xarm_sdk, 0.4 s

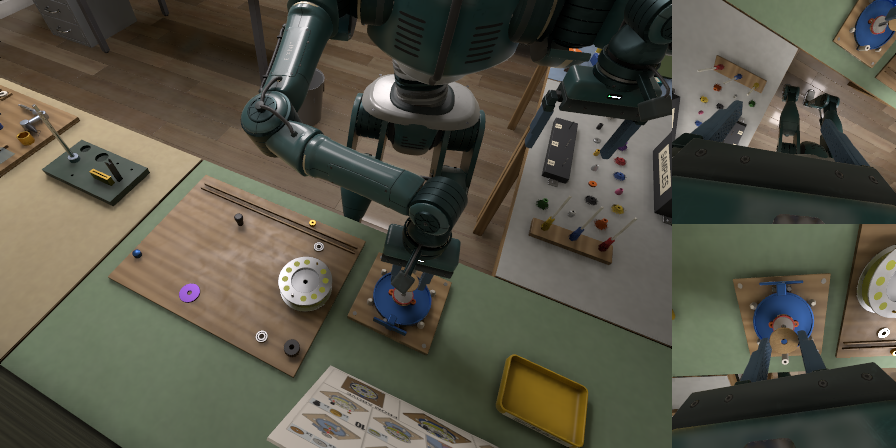R 478 8 95, 0 0 -100, -9 -100 0, 38. L 279 221 276, 0 0 -100, 0 -100 0, 110. Base. Camera 802 -73 681, -58 -10 -81, -19 98 2
right.set_servo_cartesian([478.0, 8.4, 95.2, 180.0, -0.1, -4.9])
right.set_gripper_position(293)
left.set_servo_cartesian([278.7, 221.5, 276.5, -180.0, 0.0, 0.0])
left.set_gripper_position(850)
base.move(0.0, 0.0, 0.0)

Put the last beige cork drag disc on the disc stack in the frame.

right.set_servo_cartesian([478.3, 9.7, 87.1, 180.0, -0.1, -4.9])
right.set_gripper_position(209)
left.set_servo_cartesian([278.7, 221.7, 276.3, -180.0, 0.0, 0.0])
base.move(-0.2, 0.0, 0.0)
